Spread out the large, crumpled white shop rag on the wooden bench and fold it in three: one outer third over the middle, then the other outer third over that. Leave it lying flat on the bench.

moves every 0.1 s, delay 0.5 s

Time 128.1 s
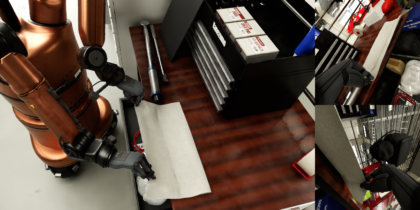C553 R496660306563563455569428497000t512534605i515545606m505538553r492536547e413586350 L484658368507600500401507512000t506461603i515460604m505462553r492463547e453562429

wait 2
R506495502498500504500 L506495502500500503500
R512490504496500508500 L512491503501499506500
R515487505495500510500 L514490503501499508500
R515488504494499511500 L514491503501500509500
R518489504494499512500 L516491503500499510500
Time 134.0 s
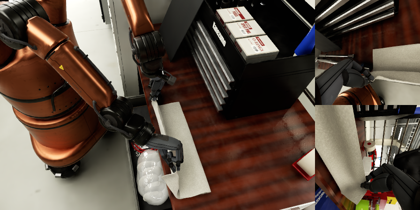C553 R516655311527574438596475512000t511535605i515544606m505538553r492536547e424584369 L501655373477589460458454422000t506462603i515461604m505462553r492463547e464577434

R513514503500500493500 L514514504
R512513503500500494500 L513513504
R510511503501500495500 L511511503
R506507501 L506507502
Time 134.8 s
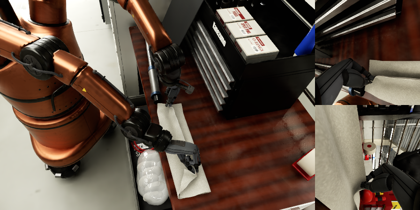C553 R529668315537571440592462511000t511535605i515544606m505538553r492536547e426612369 L515668376477589460458454422000t506462603i515461604m505462553r492463547e467592432

hold
hold
L501499501504501497500
R500499500t502511495i501488495m500500501r500500501 L502499502508503495500t508491497i501506497m500500501r500501501
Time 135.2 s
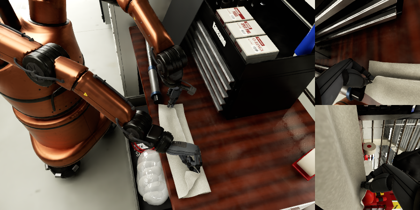C553 R530669315537571440591461512000t511535605i515544606m505538553r492536547e426614369 L516669376477589460458454422000t506462603i515461604m505462553r492463547e467593432

R500498500t502501498i499498498m500499505r500499504 L503499502509504495500t507501500i499497500m500500502r500502505
Rt501496499i498503499m500499507r500497506 L504498501508503495500t507506501i499492501m500501505r500501506
R499498500t502490500i498511500m500501506r500498506 L505498502508502495500t507513501i498485502m500502507r500501507
R499497500t502492500i499509500m500500505r500499505 L505498501507503496500t508510501i498486502m500501507
R500497500t501491500i499510500 L505499501505502497500t505510500i498487501r500501503
R500497501t500495500i500505500 L506499501t501504500i499495500
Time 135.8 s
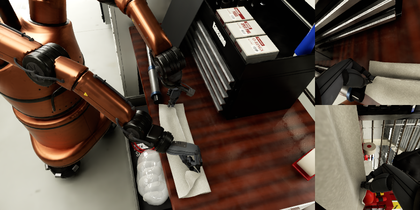C553 R530669315537571440591461512000t511535605i515544606m505537554r492536547e426614369 L516669377481592467453462420000t506462603i515461604m505462553r492464547e465594428

R500497501 L507499501t499502500i500499500
R500496500 L508499501
L506500501t499499500
R500498500i499500500 L503500501
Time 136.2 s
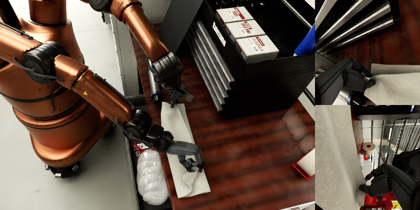C553 R530668315538570440591461512006t513526604i513553605m505537562r492533555e426613369 L519668378486596478448474419004t513473604i513448605m505464561r492466555e462598424

L502500501
hold
hold
hold
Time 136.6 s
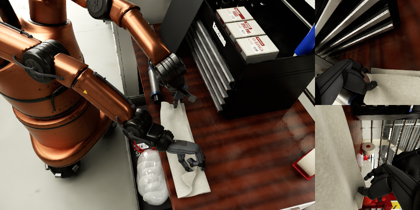C553 R530666315537570440591461512012t513522604i513556605m505537562r492534555e426611369 L522668378486597479448475418009t513476604i513445605m505464562r492466556e461604422

R499499497500500499500 L497500501t500503500i500498500
R499498492t499499500i500501500 L494500502t500506500i500495500
R499496491501500497500 L494499503t500505500
R500495493502500494500t500498500i500503500 L494499503t500505500i500495500
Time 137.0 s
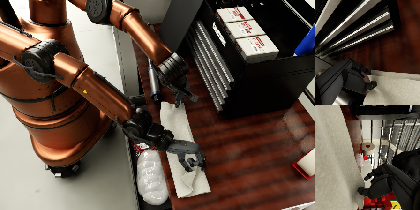C553 R530666315537571440591461512012t513522604i512556605m505537562r492534555e426611369 L523668378486597479448475418008t513476604i513445605m505464562r492466556e461605421

R501492496502500492500t500498500i500502500 L494499504
R502491497503500491500t500497500i500503500 L495498505500501500500t500503500i500497500
R503490498503500491500 L497494505500504500500
R503492500503499491500t500498500i500502500 L499490504500508500500
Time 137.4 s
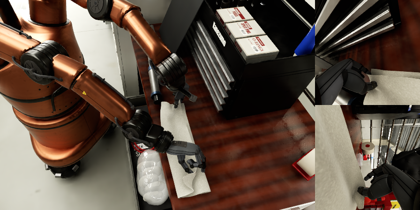C553 R530666312538570440591460512012t513522604i512557605m505537562r492534555e425613367 L521668379486597479448475418014t513479604i513442605m505464562r492466556e463599424

R503491501503499492500 L499487503500511501500
R503491501502500493500t500499500 L500486503500512501500t500501500
R504491503502500493500 L500485503500512500500
R504493504502500494500 L500486503499512500500
